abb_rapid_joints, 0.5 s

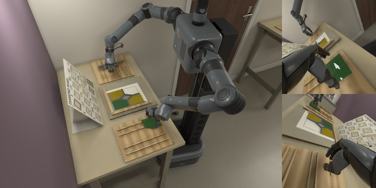R joints 44 72 -62 96 111 -47 -60, 537 -266 62, 1 -1 -100, 25 97 -1, 21, tips 17 26 122, 25 63 124, 6 63 123, -13 40 66. L joints 25 100 -71 139 87 -16 -47, 333 237 50, 11 -1 -99, -20 98 -3, 95, tips 16 9 123, 29 -101 125, 6 -103 125, -13 -40 66. Torso joints 799. Base. Camera 538 942 1061, -12 -67 -73, -98 18 0
T_ROB_R: MoveAbsJ [43.6,72.3,-62.1,96.2,111.3,-47.1,-60.2], vmax, fine, tool0;
T_ROB_R: g_MoveTo 20.9;
T_ROB_R: Set_thumb [17.1,25.8,122.5];
T_ROB_R: Set_index [25.0,63.0,123.5];
T_ROB_R: Set_middle [5.6,63.5,123.4];
T_ROB_R: Set_ring [-13.1,40.4,65.8];
T_ROB_L: MoveAbsJ [24.8,99.9,-71.2,138.8,86.9,-15.9,-47.1], vmax, fine, tool0;
T_ROB_L: g_MoveTo 95.0;
T_ROB_L: Set_thumb [16.3,9.3,122.5];
T_ROB_L: Set_index [28.6,-101.2,125.1];
T_ROB_L: Set_middle [5.6,-103.0,124.8];
T_ROB_L: Set_ring [-13.1,-40.0,66.2];
Set_torso [798.7];
Set_base [0.0,0.0,0.0];

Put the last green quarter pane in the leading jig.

T_ROB_R: MoveAbsJ [51.3,58.9,-59.8,65.4,112.1,-76.1,-95.5], vmax, fine, tool0;
T_ROB_R: g_MoveTo 21.9;
T_ROB_R: Set_thumb [17.1,27.1,123.8];
T_ROB_R: Set_index [25.0,65.8,125.0];
T_ROB_R: Set_middle [5.6,65.6,124.6];
T_ROB_R: Set_ring [-13.1,40.4,67.0];
T_ROB_L: MoveAbsJ [22.6,94.7,-72.7,134.1,81.9,-14.8,-46.2], vmax, fine, tool0;
T_ROB_L: Set_thumb [16.3,9.6,123.6];
T_ROB_L: Set_index [28.3,-102.9,124.3];
T_ROB_L: Set_middle [5.6,-102.7,124.8];
T_ROB_L: Set_ring [-13.4,-40.0,65.6];
